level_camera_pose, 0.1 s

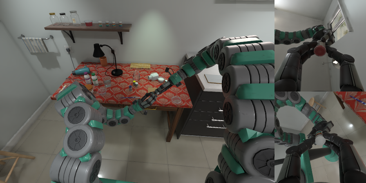R 121 469 519, -77 61 -19, 34 65 68, 18, tips 0 -20 146, 12 15 145, -12 16 146. L 97 489 511, 76 -62 19, -2 27 96, 17, tips 0 19 145, 12 -15 145, -12 -15 146. Camera 738, 0 67 74, 100 0 0
R530617380423561481534565568018t500500500i500500500m500500500 L524622378576438519498527596017t500500500i500500500m500500500

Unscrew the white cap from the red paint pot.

R531617380423562481535564569003t500529486i500481491m500479490 L524622377576438519498527596002t500471485i500519491m500521491
